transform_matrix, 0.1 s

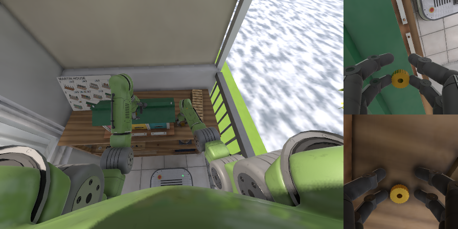R 530 -117 15, 0 0 -100, 25 -97 0, 40, tips 19 -28 146, 18 28 146, -18 28 147, -18 -28 147. L 466 192 286, 0 0 -100, -95 33 0, 19, tips 19 18 147, 18 -17 146, -18 -19 147, -18 19 147. Base. Camera 101 -3 893, 50 -3 -86, -5 -100 0
right matrix: 0.969 0.246 -0.004 0.530 0.246 -0.969 0.000 -0.117 -0.004 -0.001 -1.000 0.015; gripper: 0.040; thumb: 0.019 -0.028 0.146; index: 0.018 0.028 0.146; middle: -0.018 0.028 0.147; ring: -0.018 -0.028 0.147
left matrix: -0.326 -0.945 0.000 0.466 -0.945 0.326 0.000 0.192 0.000 0.000 -1.000 0.286; gripper: 0.019; thumb: 0.019 0.018 0.147; index: 0.018 -0.017 0.146; middle: -0.018 -0.019 0.147; ring: -0.018 0.019 0.147
base: 0.000 0.000 0.000

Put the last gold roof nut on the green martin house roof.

right matrix: 0.969 0.246 -0.002 0.530 0.246 -0.969 0.001 -0.117 -0.002 -0.002 -1.000 0.015; thumb: 0.019 -0.027 0.146; index: 0.018 0.027 0.146; middle: -0.018 0.027 0.147; ring: -0.018 -0.027 0.147
left matrix: -0.326 -0.945 0.000 0.466 -0.945 0.326 0.000 0.192 0.000 0.000 -1.000 0.287; thumb: 0.019 0.018 0.146; middle: -0.018 0.007 0.136; ring: -0.018 -0.007 0.136
